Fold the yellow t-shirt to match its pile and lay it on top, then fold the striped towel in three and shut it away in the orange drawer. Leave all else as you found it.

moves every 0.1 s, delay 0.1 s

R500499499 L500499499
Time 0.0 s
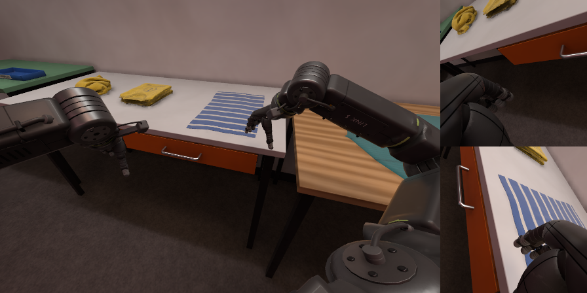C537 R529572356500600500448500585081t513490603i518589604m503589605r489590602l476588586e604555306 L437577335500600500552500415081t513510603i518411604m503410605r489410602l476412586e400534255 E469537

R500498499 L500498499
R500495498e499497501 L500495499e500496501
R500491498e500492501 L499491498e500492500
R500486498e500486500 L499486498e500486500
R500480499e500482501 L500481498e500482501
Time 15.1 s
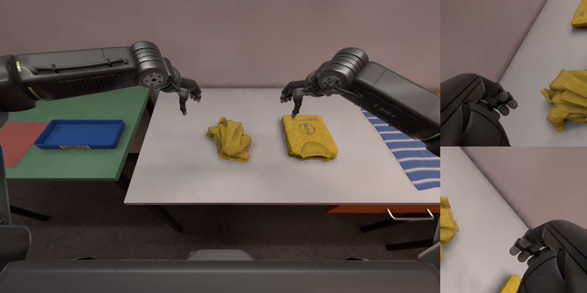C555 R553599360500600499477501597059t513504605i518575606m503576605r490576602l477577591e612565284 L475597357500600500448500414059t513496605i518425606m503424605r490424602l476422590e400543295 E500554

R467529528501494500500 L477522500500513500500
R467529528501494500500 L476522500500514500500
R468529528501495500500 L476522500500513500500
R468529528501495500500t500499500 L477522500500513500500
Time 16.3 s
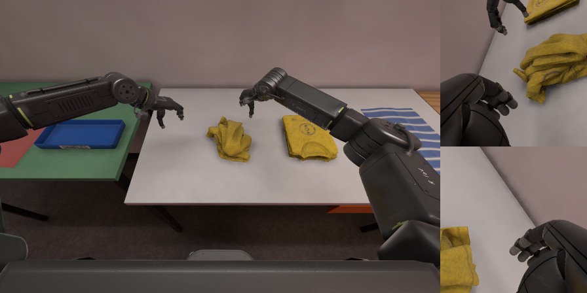C555 R527621382500600500462500593060t513503605i518575606m503576605r490576602l477577591e584575303 L457614358500600500421500439059t513496605i518425606m503424605r490424602l476422590e392554288 E500554

hold
hold
R497499498500500502500
R492499496498501507500
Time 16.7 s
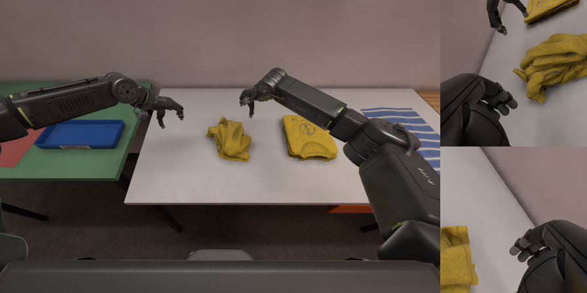C555 R527622382500600500462500593060t513503605i518575606m503576605r490576602l477577591e584575303 L457615358500600500421500439059t513496605i518425606m503424605r490424602l476422590e392554288 E500554

R483498493495504513500e497502500
R473497490492507521500e496502501 L500499499
R463493488488510529500e495503501
R455488486483513537500e494505501
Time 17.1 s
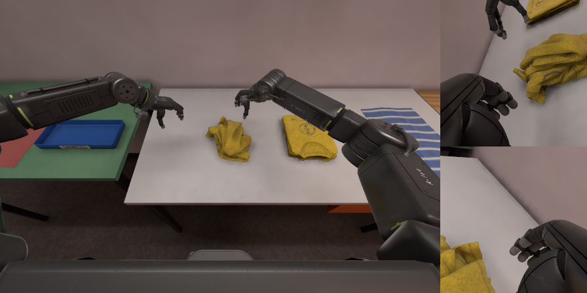C555 R517621380478597492469500595060t513503605i518575606m503576605r490576602l476577591e583576303 L457614358500600500421500439059t513496605i518425606m503424605r490424602l476422590e392554288 E500554

R450480485478516544500e493507501
R447471486473520550500e493508500
R448461489467523556500e492509500
R453453495460526560500e491510499
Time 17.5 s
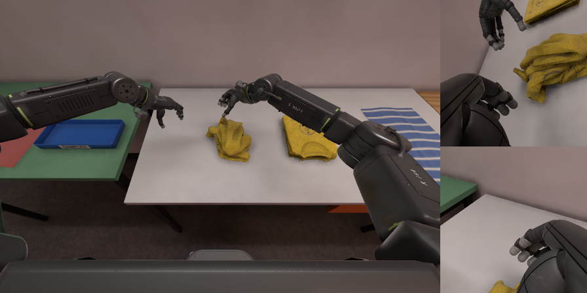C555 R497611374426564478486518597060t513503605i518575606m503576605r490576602l476577591e581578303 L457614358500600500421500439059t513496605i518425606m503424605r490424602l476422590e392554288 E500554

R462448503453529564500e490511499
R474446512446530566500e489512499
R488449522440531568500e489513498
R503459531434531570500e488514498
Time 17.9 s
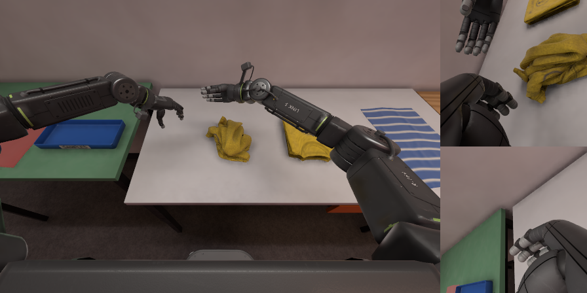C555 R485590378402481497485565574060t513503605i518575606m503576605r490576602l476577591e578581303 L457614358500600500421500439059t513496605i518425606m503424605r490424602l476422590e392554288 E500554

R516474538430531570500e488514498
R524494539426530570500e488514497
R529515537424529570500
R529535531423528569500
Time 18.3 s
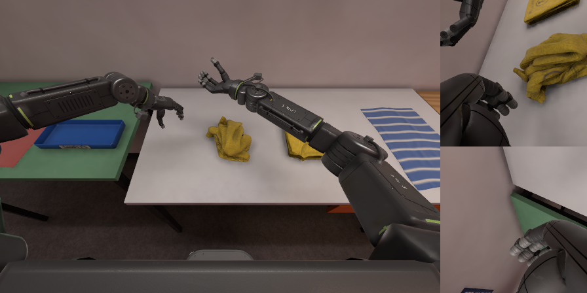C555 R493584394452443567437575519060t513503605i518575606m503576605r490576602l476577591e575586302 L457614358500600500421500439059t513496605i518425606m503424605r490424602l476422590e392554288 E500554

R527549523424529566500e487509499
R525556517425531561500e486504502
R523557511427533556500e484496507
R520552505430536550500e482487511
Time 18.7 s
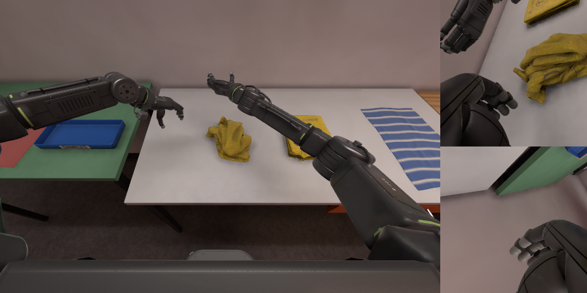C555 R504604404508513599401516506060t513503605i518575606m503576605r490576602l476577591e571588302 L457614358500600500421500439059t513496605i518425606m503424605r490424602l476422590e392554288 E500554

R515541497435537544500e482480513
R510531488441536538500e482479514
R503520481447533533500e483480512
R498512477453529528500e484480511
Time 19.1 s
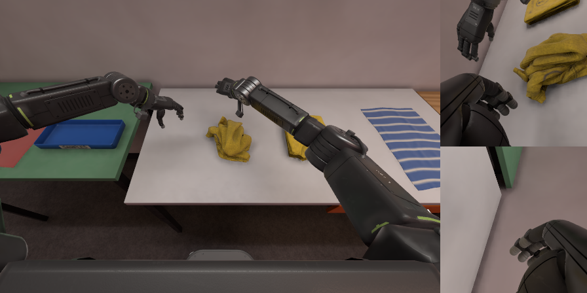C555 R509620400519582554413488549060t513503605i518575606m503576605r490576602l476577591e565582306 L457614358500600500421500439059t513496605i518425606m503424605r490424602l476422590e392554288 E500554

R494505476459525523500e485482509
R493501478467520518500e487485508
R493498481474515514500e489489506
R495496487482510509500e491491503
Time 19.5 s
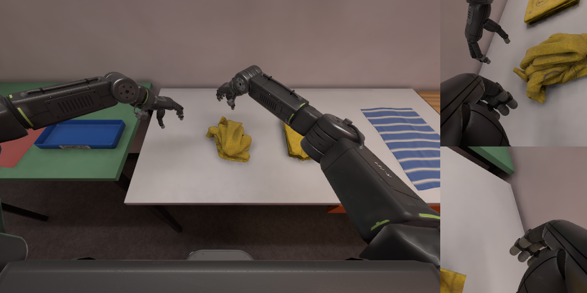C555 R506622391505599510432496573060t513503605i518575606m503576605r490576602l476577591e562576308 L457614358500600500421500439059t513496605i518425606m503424605r490424602l476422590e392554288 E500554

R497497491490506505500
hold
R500498497499501501500
hold
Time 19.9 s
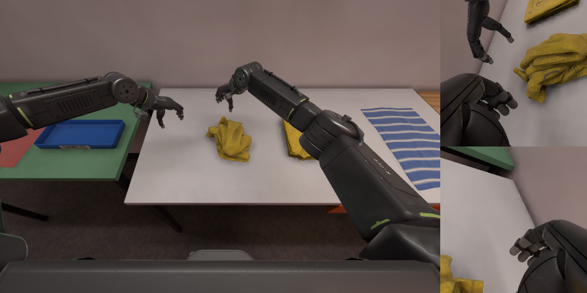C555 R505622389500600500437500577060t513503605i518575606m503576605r490576602l476577591e561575309 L457614358500600500421500439059t513496605i518425606m503424605r490424602l476422590e392554288 E500554

R501499499
hold
R500503499t500503500i500497500m500496500r500496500l500496501
R499513501t500508500i500491500m500490500r500490500l500490501
R497523504t500510500i500489500m500488500r500488500l500489500
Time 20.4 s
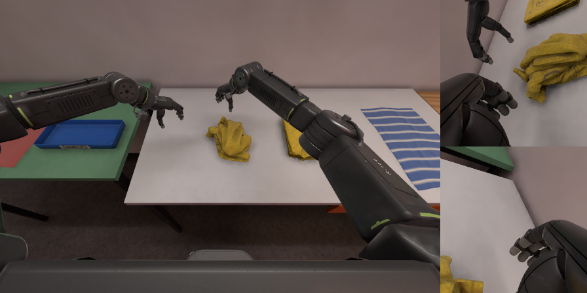C555 R504622389500600500436500577057t513504605i518574606m503574605r490574602l477575592e560576309 L457614358500600500421500439059t513496605i518425606m503424605r490424602l476422590e392554288 E500554

R496529506t500510500i500491500m500495500r500495500l500496500
R495527505t500502500m500496500r500496500l500497500
R497517502t500503500l500499500
Ri500498500
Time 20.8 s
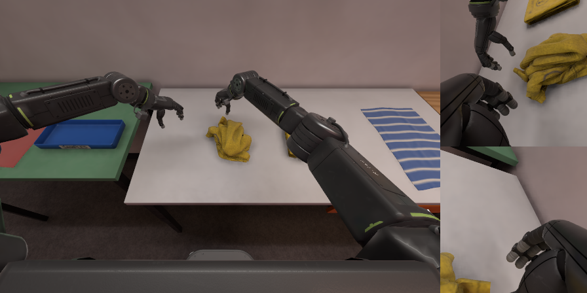C555 R503632392500600500436500577038t513513605i518563606m503565605r490565602l477566592e551577308 L457614358500600500421500439059t513496605i518425606m503424605r490424602l476422590e393554288 E500554

Rt501512498i500494499m500497499
Rt500501500i500500499m500499500
Ri500502500
Rm500501500
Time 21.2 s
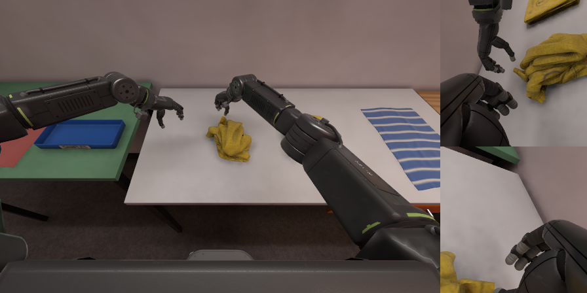C555 R503633392500600500436500577030t513519604i518561605m503562605r490564602l477565592e550577308 L457614358500600500421500439059t513496605i518425606m503424605r490424602l476422590e392554288 E500554

Rm500501500
R502498496
hold
R502498496
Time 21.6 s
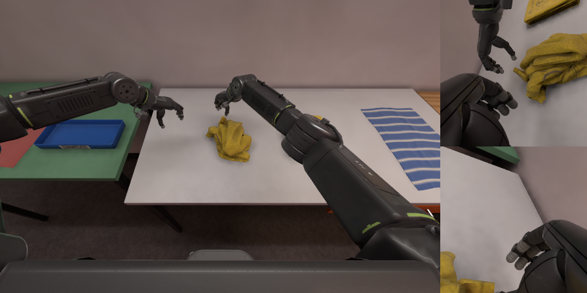C555 R503633392500600500437500577035t513515605i518563605m503563605r490564602l477565592e552578308 L457614358500600500421500439059t513496605i518425606m503424605r490424602l476422590e393554288 E500554

hold
hold
hold
Re498495502
Re500489504
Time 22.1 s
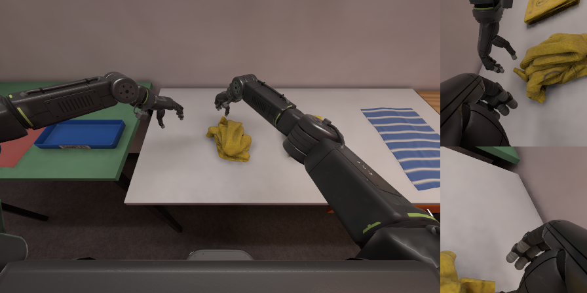C555 R503633391500600500436500577035t513515605i518563605m503563605r490564602l477565592e552577308 L457614358500600500421500439059t513496605i518425606m503424605r490424602l476422590e393554288 E500554

Re501485505
Re500483506
Re498483506
Re496483505
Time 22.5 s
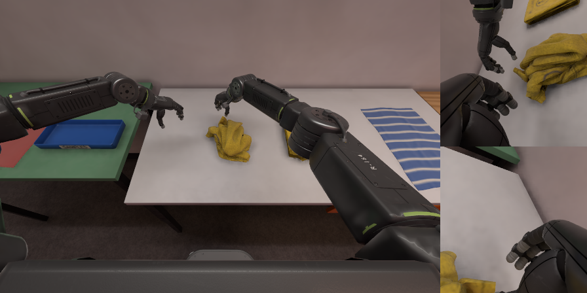C555 R503633392500600500436500577035t513515605i518563605m503563605r490564602l477565592e553572310 L457614358500600500421500439059t513496605i518425606m503424605r490424602l476422590e392554288 E500554

Re495484504
Re493483504
Re493486503
Re491487503
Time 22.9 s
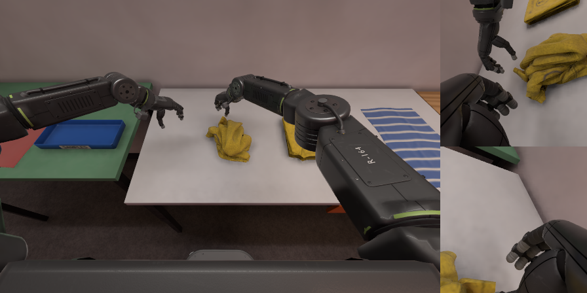C555 R503633392500600501436500577035t513515605i518563605m503563605r490564602l477565592e552565312 L457615358500600500421500439059t513496605i518425606m503424605r490424602l476422590e392554288 E500554

R501505497
R500516498
R499527498
R499532498
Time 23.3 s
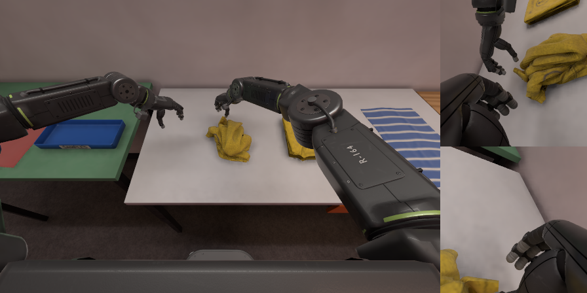C555 R502637392500600500436500577035t513515605i518563605m503563605r490564602l477565592e547568311 L457614358500600500421500439059t513496605i518425606m503424605r490424602l476422590e392554288 E500554

R500527496e453535482
R501517494e465523486
hold
hold
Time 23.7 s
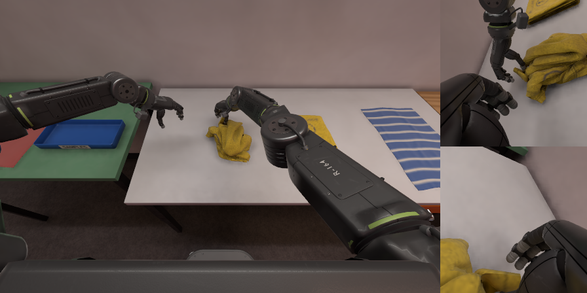C555 R502645392500600500436500577035t513515605i518563605m503563605r490564602l477565592e536577306 L457614358500600500421500439059t513496605i518425606m503424605r490424602l476422590e393554288 E500554

hold
hold
Rt500506500i500495500m500495500r500495500l500495500
hold
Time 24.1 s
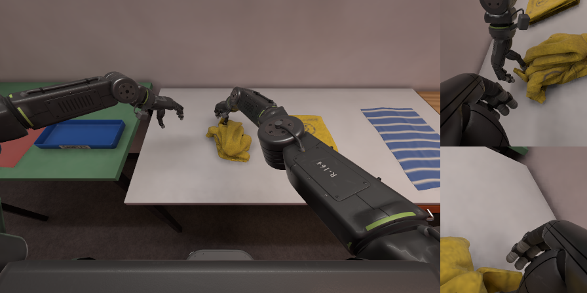C555 R502645392500600500436500577034t513516605i518562606m503562605r490563602l477564592e535577306 L457614358500600500421500439059t513496605i518425606m503424605r490424602l476422590e393554288 E500554

Rt500506500i500494500m500495500r500495500l500495500
Rt500506500i500494500m500495500r500495500l500495500
Rt500505500i500494500m500495500r500495500l500495500
Rt500505500i500494500m500495500r500495500l500495500
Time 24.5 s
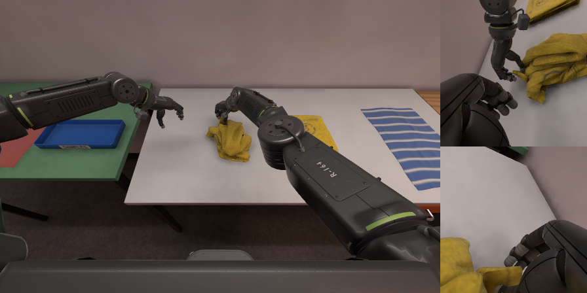C555 R502645392500600500436500577018t513524605i518554606m503555605r490556602l476557592e535577306 L457614358500600500421500439059t513496605i518425606m503424605r490424602l476422590e393554288 E500554

Rt500506500i500494500m500495500r500495500l500495500
Rt500506500i500494500m500495500r500495500l500494500
Rt500506500i500494500m500495500r500494500l501494500
Rt500506500i500494500m500495500r500494500l501494500
